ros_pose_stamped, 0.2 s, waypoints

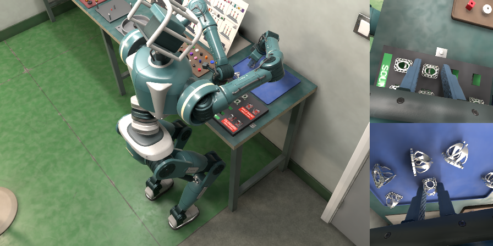R 541 -5 25, -10 40 -91, -97 -23 1, 20. L 261 -14 42, 0 51 -86, 100 0 0, 36. Base. Camera -522 -972 1343, 34 52 -78, 79 -61 -7
right_pose: {position: {x: 0.5414, y: -0.0054, z: 0.0248}, orientation: {x: -0.766, y: 0.607, z: 0.167, w: 0.127}}
right_gripper: {position: 0.0204}
left_pose: {position: {x: 0.2609, y: -0.0140, z: 0.0425}, orientation: {x: -0.683, y: -0.682, z: -0.187, w: 0.185}}
left_gripper: {position: 0.0363}
base: {forward: 0.0000, left: 0.0000, turn_left: 0.000}

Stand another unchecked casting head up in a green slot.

right_pose: {position: {x: 0.5392, y: -0.0064, z: 0.0467}, orientation: {x: -0.781, y: 0.582, z: 0.173, w: 0.145}}
right_gripper: {position: 0.0154}
left_pose: {position: {x: 0.2628, y: -0.0139, z: 0.0637}, orientation: {x: -0.690, y: -0.683, z: -0.173, w: 0.168}}
base: {forward: -0.0002, left: -0.0002, turn_left: 0.000}
